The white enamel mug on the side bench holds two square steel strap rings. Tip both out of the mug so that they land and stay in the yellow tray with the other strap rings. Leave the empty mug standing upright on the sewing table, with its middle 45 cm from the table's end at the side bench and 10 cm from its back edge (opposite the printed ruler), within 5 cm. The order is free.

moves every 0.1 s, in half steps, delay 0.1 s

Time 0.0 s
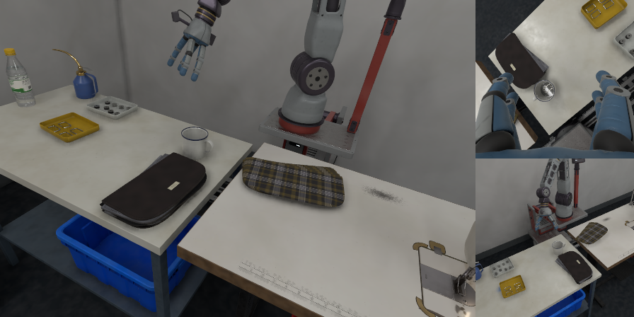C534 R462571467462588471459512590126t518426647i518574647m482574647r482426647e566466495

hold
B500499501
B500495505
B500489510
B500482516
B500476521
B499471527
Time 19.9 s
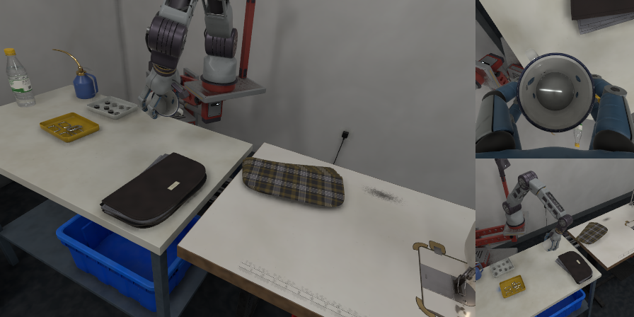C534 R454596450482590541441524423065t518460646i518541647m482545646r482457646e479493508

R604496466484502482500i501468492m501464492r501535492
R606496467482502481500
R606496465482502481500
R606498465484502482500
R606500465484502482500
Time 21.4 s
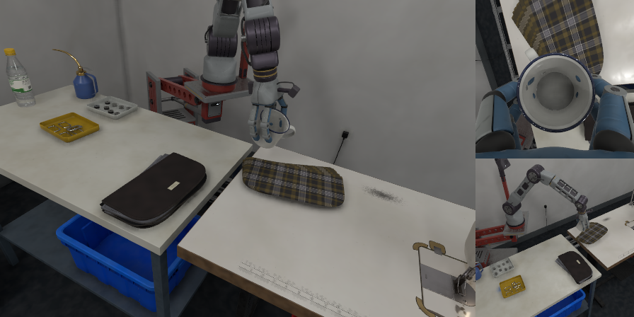C534 R537595424527596498446513417065t518460646i518541647m482545646r482457646e504493508

R605506464482502481500
R606506465480502481500
R606508465480502481500
R606508465478502479500
R604510466478502479500
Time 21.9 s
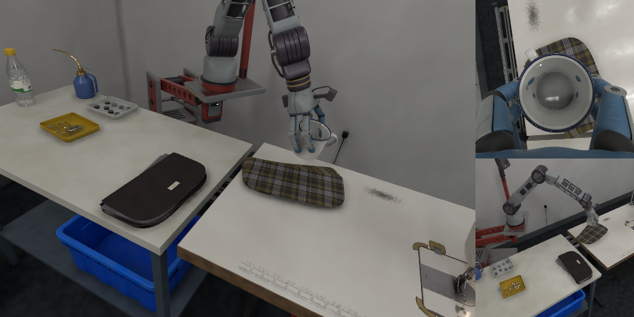C534 R564597415541589483447508416065t518460646i518541647m482545646r482457646e513498506

R604510466478504479500
R606512465478504481500
R606512465478502481500
R606516465481502483500
R605518464487502487500
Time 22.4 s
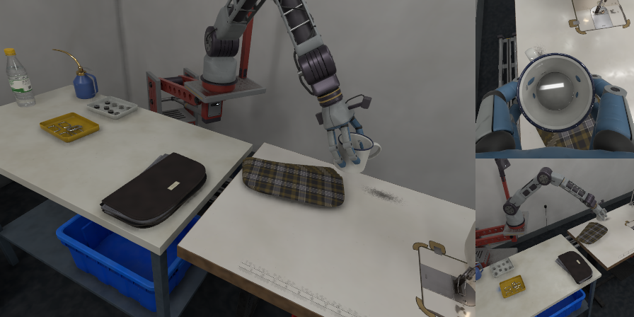C534 R592599406555576467446502416065t518460646i518541647m482545646r482457646e524506502

R606522465492502492500
R603524464
R595530468
R580532471
R563538477
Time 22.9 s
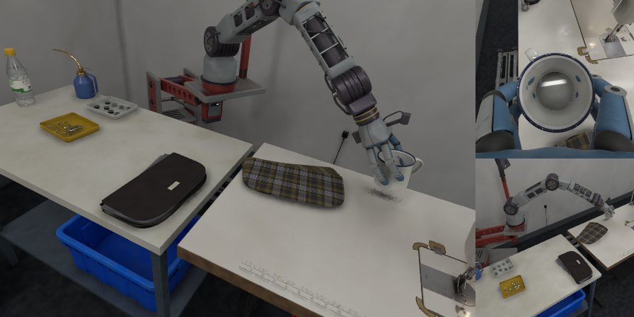C534 R617605398558572463445500416065t518460646i518541647m482544646r482457646e538525496

R543540483
R522540493
R507538497
R500534500
R500532500
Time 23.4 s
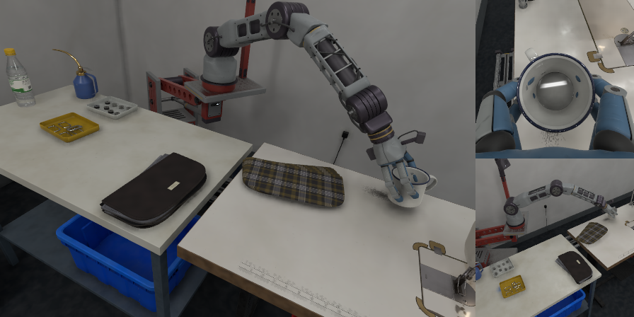C534 R625615395558572462445500416065t518460646i518541647m482544646r482457646e542535494

R500524500
R500514500
R498512500i501468493m501465493r501535492
hold
hold
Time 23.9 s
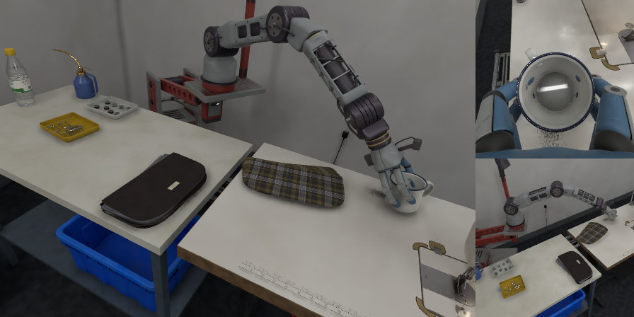C534 R625618395558572462445500416065t518460646i518541647m482544646r482457646e542537493

R500512500t500510499i500484498m500482498r500518498
Rt500501500i500500501m500500501r500501500
Rt500499500i500501500m500501500r500499500
hold
Rt500499500i500500499m500499500
Rm500499500r500499500
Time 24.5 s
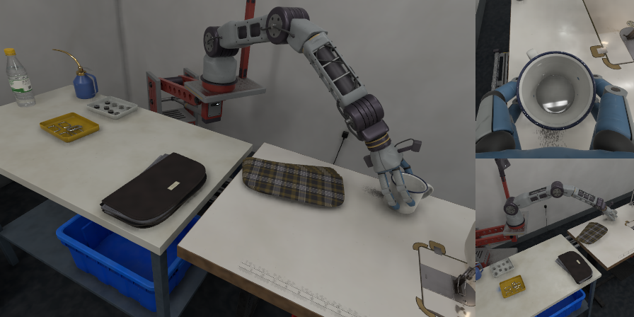C534 R625619395558572462445500416069t519458646i518544647m482547646r482455646e542537493

Rt500495500i500504500m500503500r500496500
Rt500490500i500508500m500508500r500492500
Rt500485500i500512500m500512500r500489500
Rt500488500i500511500m500511500r500489500
Rt500491500i500510500m500509500r500490500
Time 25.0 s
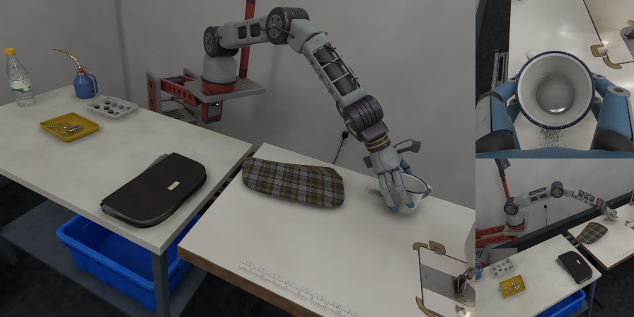C534 R625619395558572462445500416092t519445647i518553647m482557647r482445646e542537493

Rr500495500
Rm500501500
Rm500499500
hold
Rm500499500
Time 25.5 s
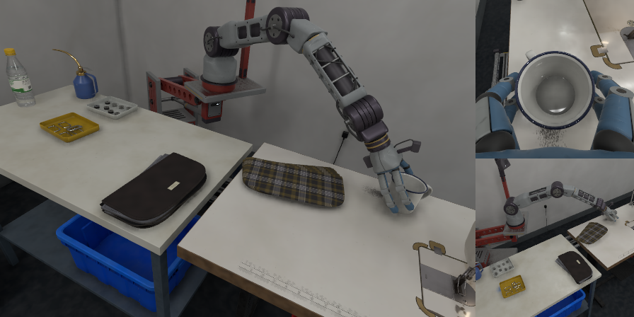C534 R625619395558572462445500416105t519439647i518561647m482562647r482439646e542537493

R495496503t500497500i500503500m500502500r500497500
R490488506t500494500i500507500m500506500r500494500
R481472512t500491500i500510500m500509500r500491500
R471456520t500490500i500510500m500510500r500490500
R464442525
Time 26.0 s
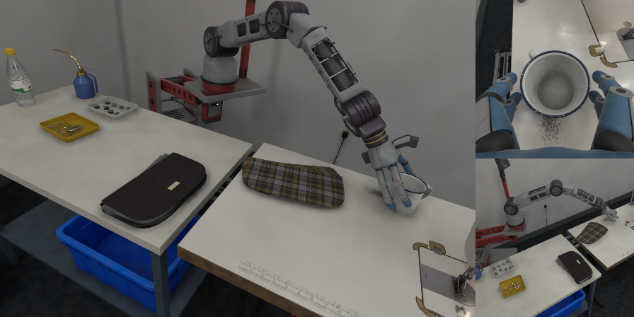C534 R621614397558572462445500416126t519429647i518571647m482571646r482429646e540530495

R464436525
R464432523
R466430523
R470432522
R476438517
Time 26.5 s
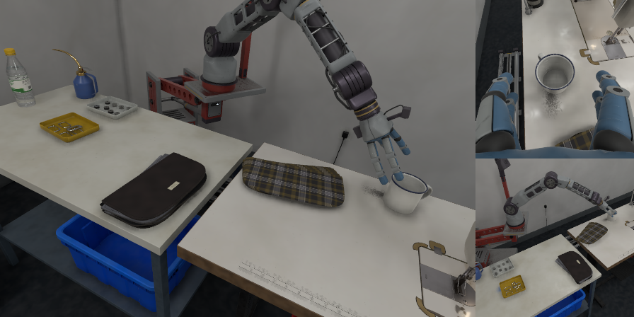C534 R612597403558572462445500416126t519426647i518574647m482574647r482426646e533513502

R481450512
R486468507
R493482505
hold
hold
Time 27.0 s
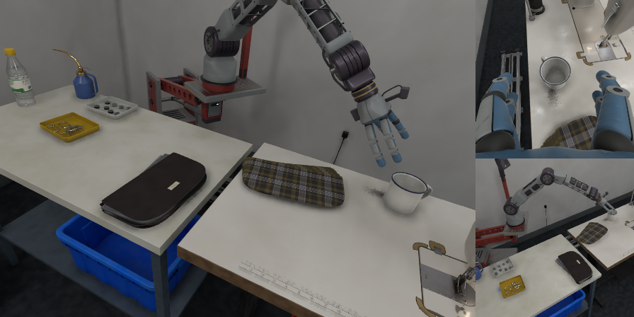C534 R609589405558572462445500416126t519426647i518574647m482574647r482426646e530507505

hold
hold
hold
hold
hold
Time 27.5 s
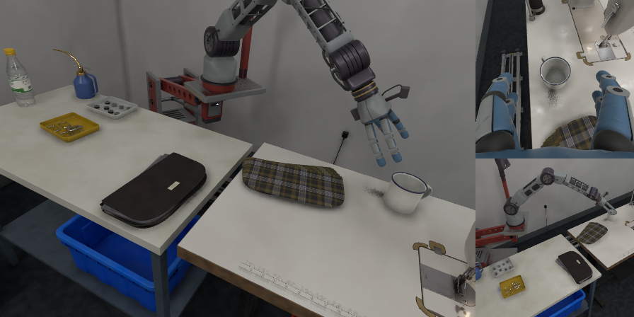C534 R609589405558572462445500416126t519426647i518574647m482574647r482426646e530507505

hold
hold
hold
hold
hold
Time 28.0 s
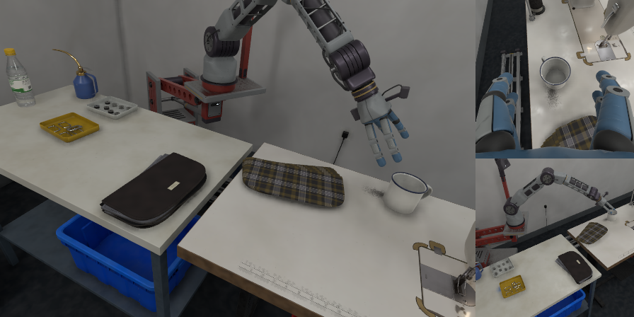C534 R609589405558572462445500416126t519426647i518574647m482574647r482426646e530507505

done
